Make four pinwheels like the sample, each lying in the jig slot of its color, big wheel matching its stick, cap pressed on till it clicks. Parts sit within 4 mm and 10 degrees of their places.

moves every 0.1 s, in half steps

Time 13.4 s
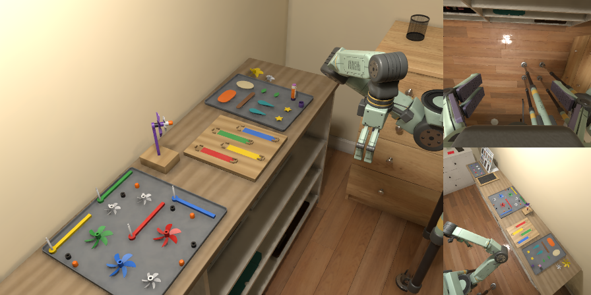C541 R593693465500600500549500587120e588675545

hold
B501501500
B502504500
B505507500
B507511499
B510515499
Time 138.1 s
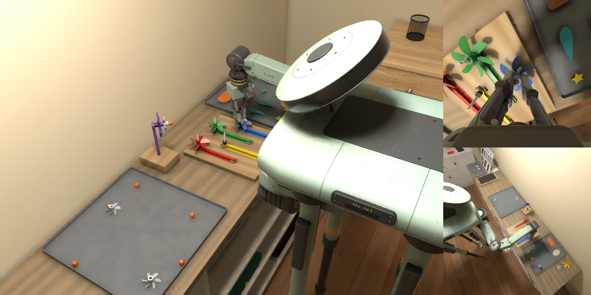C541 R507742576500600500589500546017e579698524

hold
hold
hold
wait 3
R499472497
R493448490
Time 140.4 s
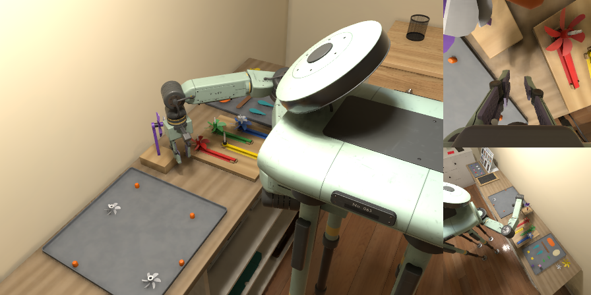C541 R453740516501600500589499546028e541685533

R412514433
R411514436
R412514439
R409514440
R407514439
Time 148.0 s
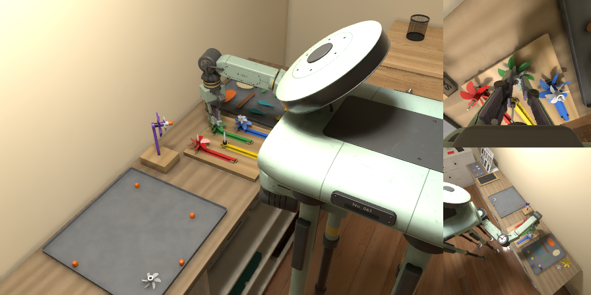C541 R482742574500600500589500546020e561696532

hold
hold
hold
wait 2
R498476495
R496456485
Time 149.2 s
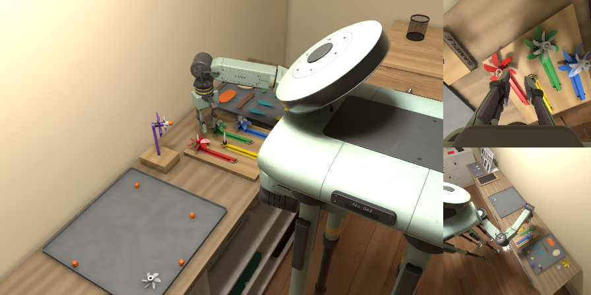C541 R476735549500600501589499546028e562690530

R470506393
R472508394
R472508394
R471508396
R471508396
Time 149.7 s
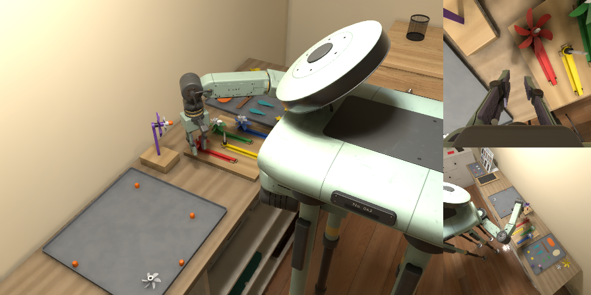C541 R468736521500600501589499546028e558687530

R471508396e461478504
R472508394e453476502
R471508396e446478503
R471508396e431498510
R472508394e419512513
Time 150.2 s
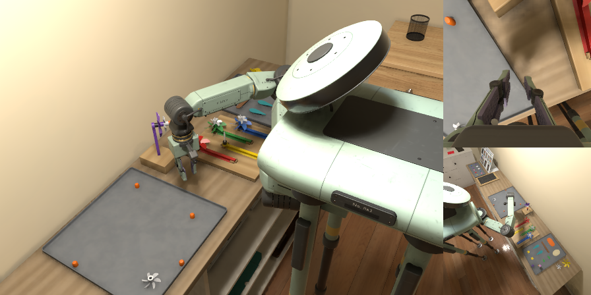C541 R460739492500600501589499546028e543682532

R471508396
R471508396e407502501
R471508396e397512498
R470508398e397498485
R471508396e391502478
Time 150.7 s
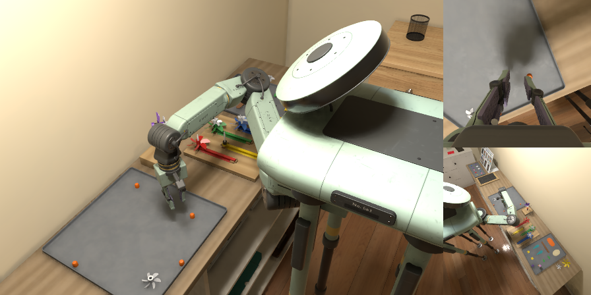C541 R453741464500600501589499546028e516682531

R473506397e389512473
R472508394e390504462
R471508396e390508451
R470506398e391518445
R470508398e402508436
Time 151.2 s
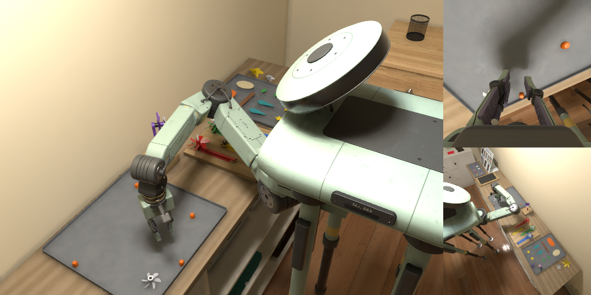C541 R445743436500600501589499546028e486685519

R471510396
R474514395
R474516404
R478518424
R484520449
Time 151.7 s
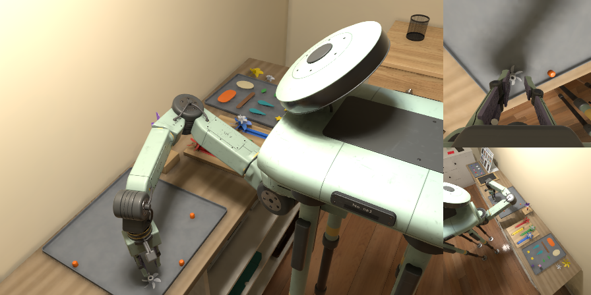C541 R439747411501600501589499546028e465683498

R492514474
hold
hold
hold
R500516500
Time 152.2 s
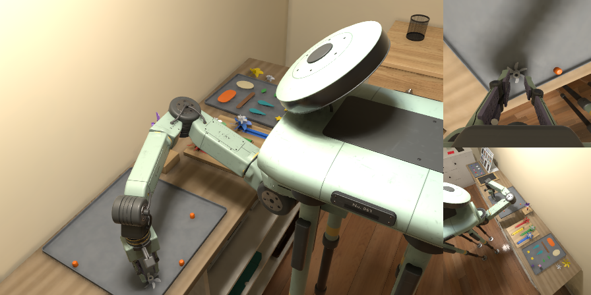C541 R438749409500600500589500546028e463684496

R500532500
R500536500
R498528499
R500516500
hold
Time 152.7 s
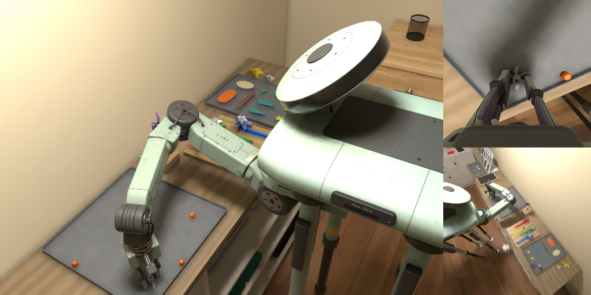C541 R438756409500600500589500546028e462687496

hold
R500500500500500500472
hold
hold
hold
hold
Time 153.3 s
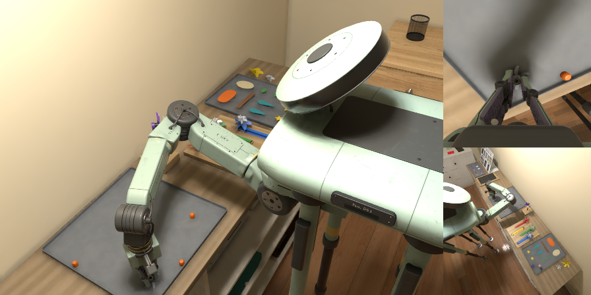C541 R438756409500600500589500546014e462687496

hold
hold
hold
hold
hold
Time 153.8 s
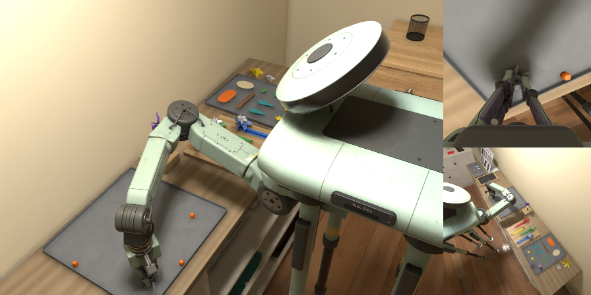C541 R438756409500600500589500546013e462687496

R502480514
R506462534
R513460566
R520468593
R522476605
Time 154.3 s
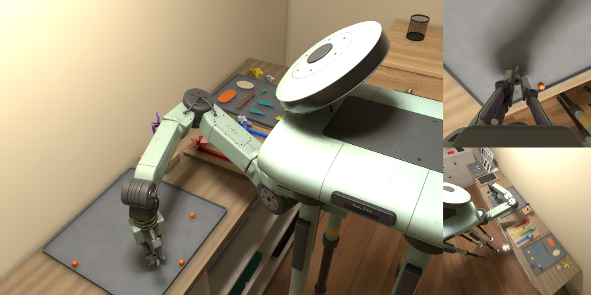C541 R441747425499600500589501546013e472685508

R521482607
R522484609
R523484608
R523484608
R524484610
